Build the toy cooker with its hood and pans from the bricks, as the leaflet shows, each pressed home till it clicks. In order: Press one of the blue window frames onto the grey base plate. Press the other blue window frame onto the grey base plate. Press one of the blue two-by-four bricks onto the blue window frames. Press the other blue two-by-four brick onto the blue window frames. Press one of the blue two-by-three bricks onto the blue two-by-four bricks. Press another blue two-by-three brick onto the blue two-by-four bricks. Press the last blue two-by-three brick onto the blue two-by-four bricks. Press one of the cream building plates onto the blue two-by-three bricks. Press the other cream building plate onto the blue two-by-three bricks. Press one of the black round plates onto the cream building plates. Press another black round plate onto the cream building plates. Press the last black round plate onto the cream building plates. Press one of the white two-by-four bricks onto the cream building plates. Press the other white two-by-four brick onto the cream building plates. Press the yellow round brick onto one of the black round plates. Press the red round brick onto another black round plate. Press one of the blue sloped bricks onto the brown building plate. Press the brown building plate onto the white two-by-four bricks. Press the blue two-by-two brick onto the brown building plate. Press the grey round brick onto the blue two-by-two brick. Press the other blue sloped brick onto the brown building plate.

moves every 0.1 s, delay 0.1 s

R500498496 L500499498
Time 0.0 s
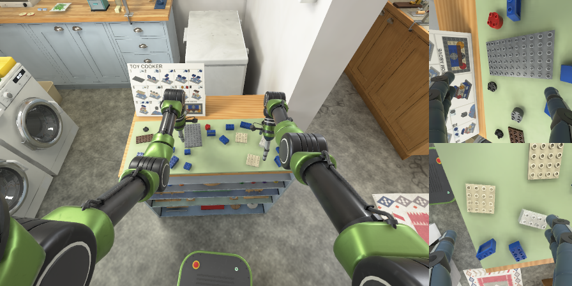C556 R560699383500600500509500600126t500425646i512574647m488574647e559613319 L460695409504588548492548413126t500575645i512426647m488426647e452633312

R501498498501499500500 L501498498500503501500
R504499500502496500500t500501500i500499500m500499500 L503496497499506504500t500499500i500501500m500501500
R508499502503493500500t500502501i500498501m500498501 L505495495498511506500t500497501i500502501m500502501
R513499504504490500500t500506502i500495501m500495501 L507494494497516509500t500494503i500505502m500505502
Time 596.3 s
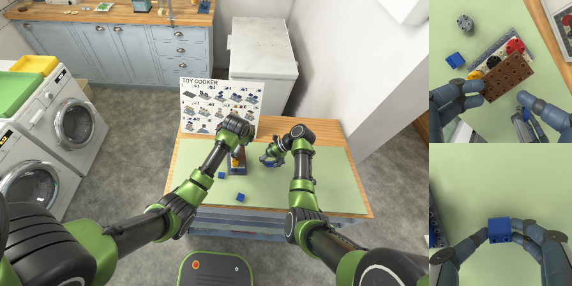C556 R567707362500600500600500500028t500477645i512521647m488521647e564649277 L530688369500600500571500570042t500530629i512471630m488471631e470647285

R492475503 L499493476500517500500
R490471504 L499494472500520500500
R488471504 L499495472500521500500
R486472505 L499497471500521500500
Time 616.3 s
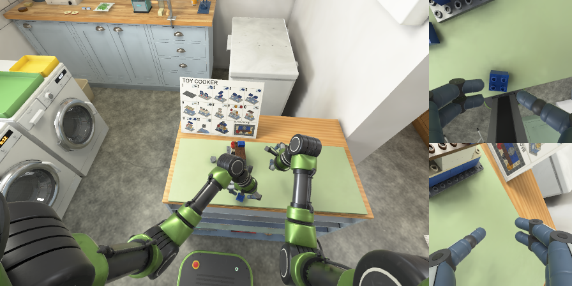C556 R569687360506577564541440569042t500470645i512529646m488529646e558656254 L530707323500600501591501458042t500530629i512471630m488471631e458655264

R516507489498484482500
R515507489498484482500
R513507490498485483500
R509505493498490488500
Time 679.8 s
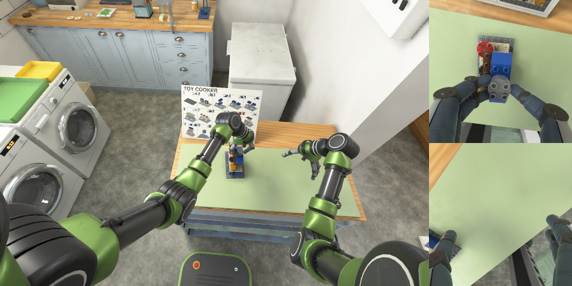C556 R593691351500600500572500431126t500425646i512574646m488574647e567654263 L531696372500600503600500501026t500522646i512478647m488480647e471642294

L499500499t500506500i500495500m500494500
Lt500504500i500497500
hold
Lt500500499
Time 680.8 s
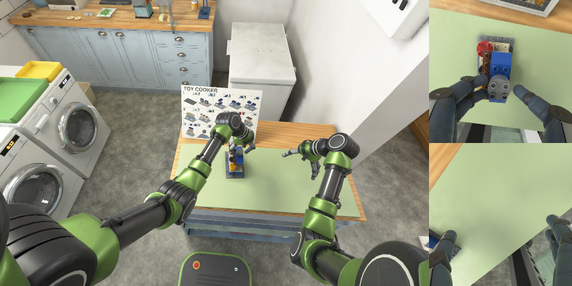C556 R593691351500600500572500431126t500425646i512574646m488574647e567654263 L531695372500600503600500501037t500528645i512474646m488473647e471642294

L498480499t500496500i500504500m500505500
L498485500498500500500i500504500m500506499
L498492501498500500500t500496500i500504500
Lt500496500i500505500m500505500
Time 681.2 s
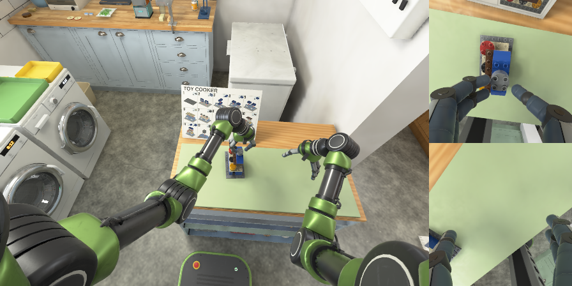C556 R593691351500600500572500431126t500425646i512574646m488574647e567654263 L530690372500600501600500501029t500524645i512478646m488478646e471641296

Lt500496500m500504500
L499499499t500496500i500504500m500504500
Lt500496500i500505500m500505500
Lt500496500
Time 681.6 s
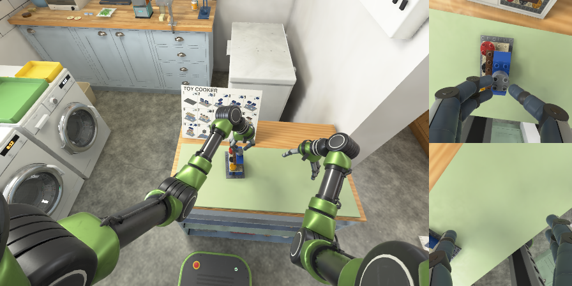C556 R593691351500600500572500431126t500425646i512574646m488574647e567654263 L530690372500600500600500501019t500519645i512482646m488483646e471641296

Lt500496500i500505500m500504500
Lt500496500i500505500m500505500
Lt500496500i500505500m500505500
Lt500496500i500504500
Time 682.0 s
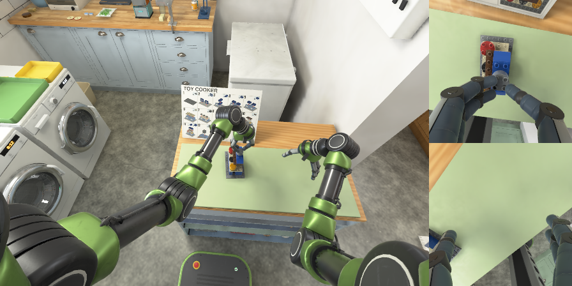C556 R593691351500600500572500431126t500425646i512574646m488574647e567654263 L530690372500600500600500501010t500515645i512487646m488488647e471641296

Lt500498499i500501499
Lt500493497i500505498m500505498
Lt500499500i500501500m500501500
L499499499499501500500t500496499i500504499m500504499
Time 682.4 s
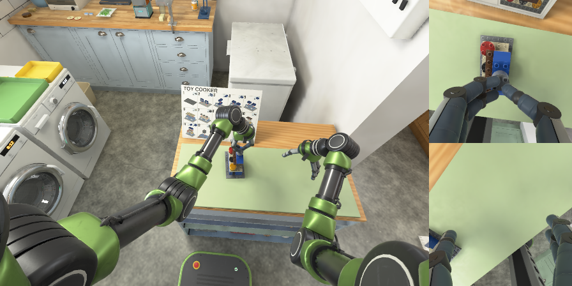C556 R593691351500600500572500431126t500425646i512574646m488574647e567654263 L530690372500600500600500501001t500509644i512492645m488492646e471641296

L499500499t500493498i500506498m500506498
L499501499t500501502i500498501m500498501
L498503499t500504502
L499503499i500496502
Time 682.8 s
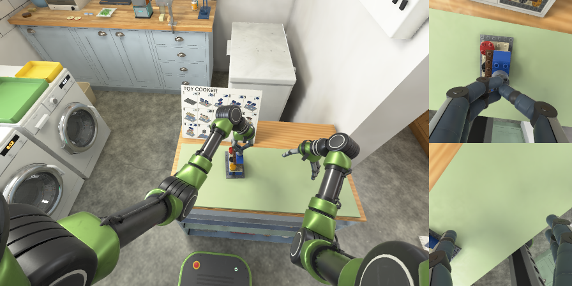C556 R593691351500600500572500431126t500425646i512574646m488574647e567654263 L530691372500600499600500500000t500509645i512492646m488492646e471640297

L499505499
L499506498
L498509498
R499500499 L497512497
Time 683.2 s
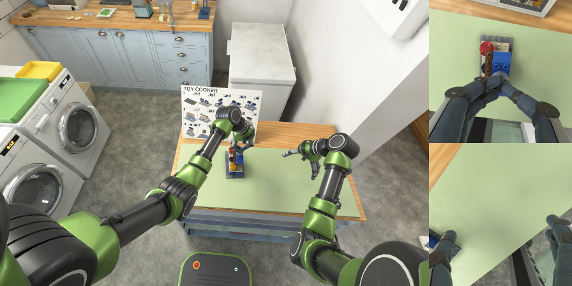C556 R593691351500600500572500431126t500425646i512574646m488574647e568654263 L530692373500600500600500500003t500511645i512491646m488491646e471640297

L497514498
L497514498t500499500
L497515498i500498502
Lt500496499i500499501m500499501
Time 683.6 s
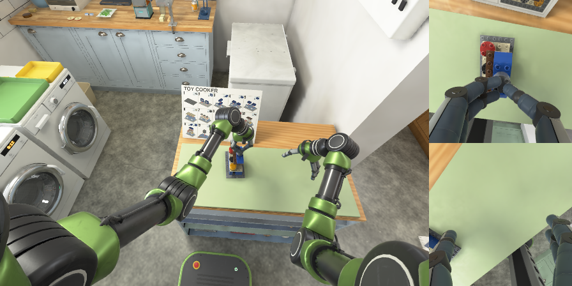C555 R593691351500600500572500431126t500425646i512574646m488574647e568654264 L530693373500600500600500500003t500513646i512493645m488493645e471640298

Lt500493497i500501500m500501500
hold
Lt500492497i500501501m500501501
Lt500491496i500502501m500502501
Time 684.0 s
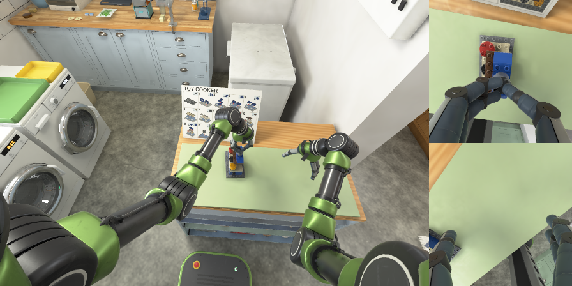C555 R593691352500600500572500431126t500425646i512574646m488574647e568654264 L530693374501600500600499500000t500510645i512496643m488495643e471640298

hold
hold
L495505497t500496499i500499501m500499501
L496500496t500496499i500498501m500498501
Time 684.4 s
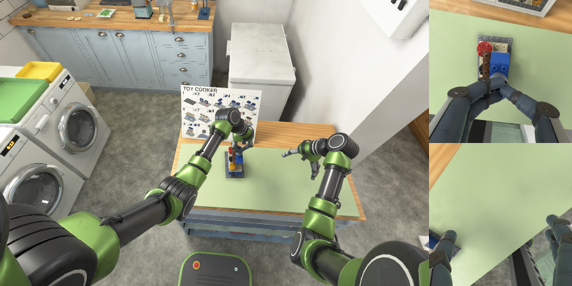C556 R593691351500600500572500431126t500425646i512574646m488574647e567654264 L530693373501600500600499500000t500508643i512497644m488497644e471640298

L497493496t500497499
L499487497i500498501m500498501
L500483498t500504501i500493502m500493502
L501483498t500516502i500483502m500483502
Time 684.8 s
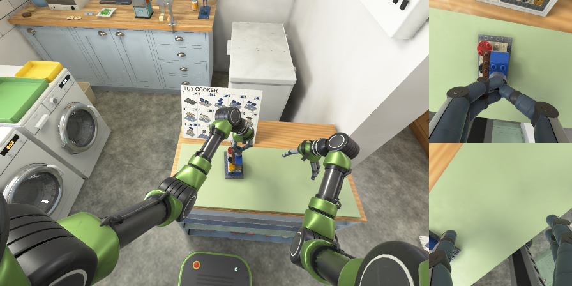C556 R593691351500600500572500431126t500425646i512574646m488574647e567654262 L530691372500600499600500500000t500507643i512495645m488495645e471641296

L500488498t500524503i500478502m500478502
Lt500520501i500481501m500481501
hold
hold
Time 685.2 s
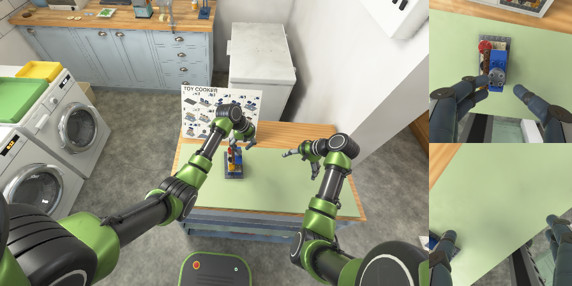C556 R593691351500600500572500431126t500425646i512574646m488574647e567654263 L530688372500600499600500500039t500529646i512473647m488473647e471640297

Lt500501500
hold
L493496499500499500500
L484490500500498500500
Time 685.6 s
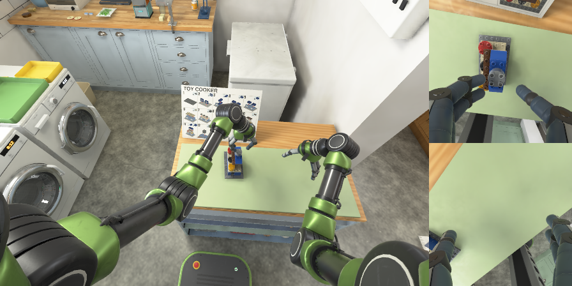C556 R593691351500600500572500431126t500425646i512574646m488574647e567654263 L530687372500600499600500500045t500532645i512470647m488470647e471641296

L473487501500497500500
L464488501501496500500
L457491502501495500500
L451493503500494500500
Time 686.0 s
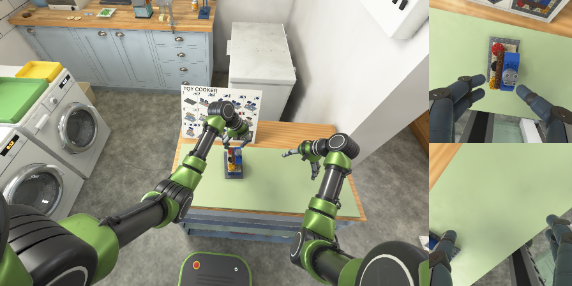C556 R593691351500600500572500431126t500425646i512574646m488574647e567654263 L522684372500600500600500504045t500532645i512470647m488470647e468642295

L445495505500493500500t500508500i500492500m500492500
L438497505500492500500t500517500i500483500m500483500
L435500506500492500500t500523500i500476500m500476500
L433505505500492500500t500525500i500474500m500474500
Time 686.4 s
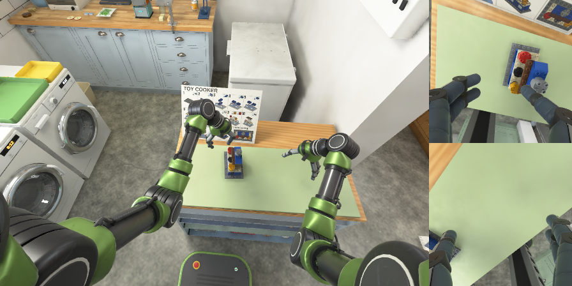C556 R593691351500600500572500431126t500425646i512574646m488574647e567654263 L503683374500600500599500512067t500543646i512459647m488459647e460646292

L435507505500492500500t500526499i500474499m500474499
L437507505500492501500t500520500i500480499m500480499
L442505505500493501500i500488499m500488499
L447504503500494501500
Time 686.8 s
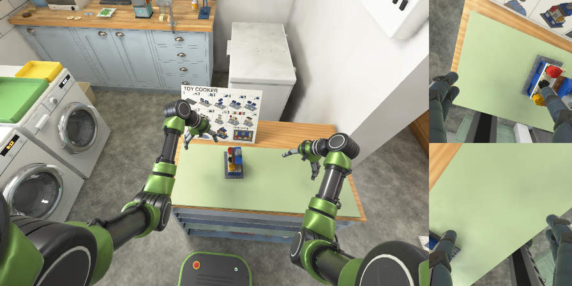C556 R593691351500600500572500431126t500425646i512574646m488574647e568654263 L482685377500600500598500521126t500573646i512429647m488429647e453648289

L454503501500495501500t500501500
L461502500500495501500
L472501500
L484501500
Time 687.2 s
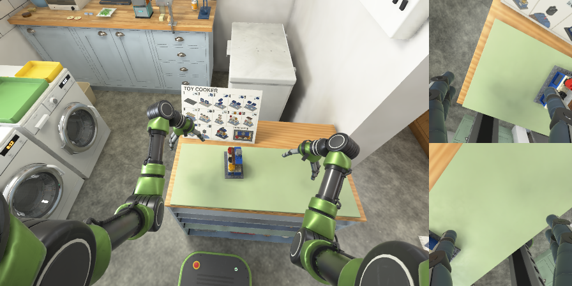C556 R593691351500600500572500431126t500425646i512574646m488574647e568654263 L466686377500600500596500527126t500575646i512426646m488426646e447649288

hold
hold
hold
hold
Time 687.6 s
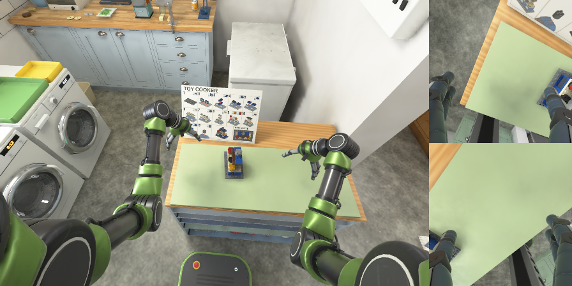C556 R593691351500600500572500431126t500425646i512574646m488574647e568654263 L464686378499600500596501528126t500575646i512426646m488426646e446649288

hold
hold
L500499499
hold
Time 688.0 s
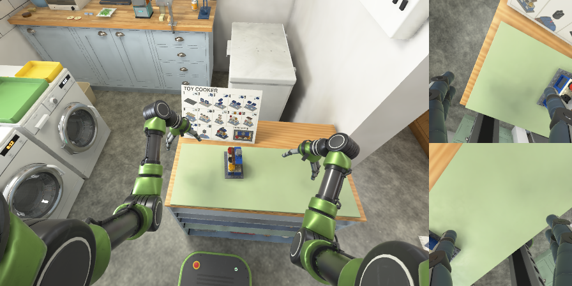C556 R593691351500600500572500431126t500425646i512574646m488574647e568654263 L464686378499600500596501528126t500575646i512426646m488426646e446649288

hold
